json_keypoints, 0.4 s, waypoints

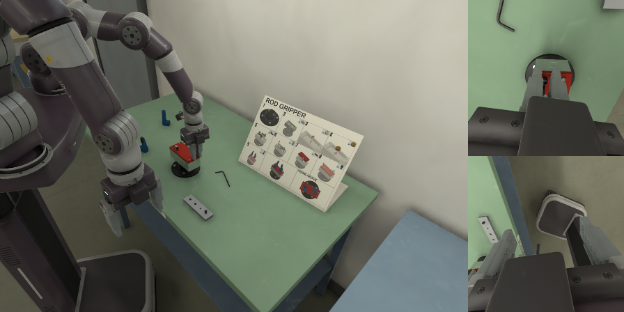R 308 -339 1086, 0 0 -100, -84 -54 0, 94. L 488 88 907, 0 0 -100, -94 -35 0, 13. Base. Camera 401 -806 1602, 20 76 -62, 97 -23 3
{"right": {"points": [307.9, -339.2, 1205.6, 355.5, -308.0, 1085.5, 259.7, -369.8, 1085.7]}, "left": {"points": [487.8, 87.9, 1026.6, 472.2, 82.3, 906.6, 503.4, 93.9, 906.6]}, "base": [0.0, 0.0, 0.000]}

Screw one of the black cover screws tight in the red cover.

{"right": {"points": [308.0, -339.2, 1205.5, 355.6, -308.1, 1085.5, 259.8, -369.8, 1085.6]}, "left": {"points": [493.8, 94.1, 1027.0, 488.8, 78.2, 907.0, 497.6, 110.4, 907.0]}}
